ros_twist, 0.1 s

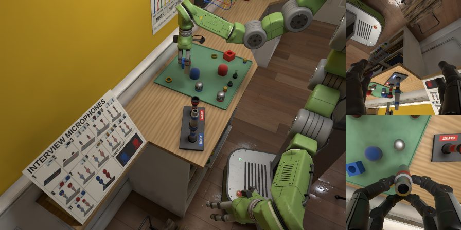R 573 -154 201, 1 0 -100, -8 100 0, 23, tips 19 -19 146, 18 20 146, -18 4 146, -18 -6 146. L 304 503 181, 26 -43 -87, 85 52 0, 126, tips 18 74 147, 18 -74 147, -18 -74 147, -18 74 147. Base. Camera 435 830 946, 12 -64 -76, -98 -20 0

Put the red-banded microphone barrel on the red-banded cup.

right_twist: {linear: {x: -0.079, y: 0.204, z: 0.041}, angular: {x: 0.00, y: 0.00, z: 0.00}}
right_gripper: {position: 0.008}
right_thumb: {thumb_x: 0.000, thumb_y: 0.000, thumb_z: 0.000}
right_index: {index_x: 0.000, index_y: 0.000, index_z: 0.000}
right_middle: {middle_x: 0.000, middle_y: 0.000, middle_z: 0.000}
right_ring: {ring_x: 0.000, ring_y: 0.000, ring_z: 0.000}
left_twist: {linear: {x: 0.000, y: 0.000, z: 0.000}, angular: {x: 0.00, y: 0.00, z: 0.00}}
left_gripper: {position: 0.126}
left_thumb: {thumb_x: 0.000, thumb_y: 0.000, thumb_z: 0.000}
left_index: {index_x: 0.000, index_y: 0.000, index_z: 0.000}
left_middle: {middle_x: 0.000, middle_y: 0.000, middle_z: 0.000}
left_ring: {ring_x: 0.000, ring_y: 0.000, ring_z: 0.000}
cmd_vel: {linear: {x: 0.000, y: 0.000}, angular: {z: 0.00}}
